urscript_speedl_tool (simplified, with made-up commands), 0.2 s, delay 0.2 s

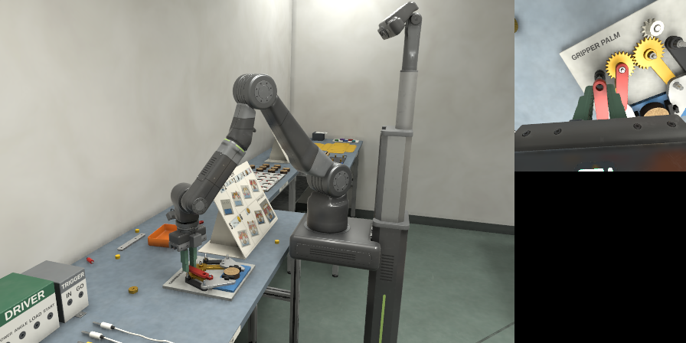R -209 575 1101, 0 100 0, 63 0 78, 19. Base. Camera 644, 0 24 97, 100 0 0

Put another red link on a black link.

speedl(in_tool([-0.002, -0.003, 0.063, 0.01, 0.02, 0.00]), a=5)
rq_move(253)
set_base([0.000, 0.000, 0.00])
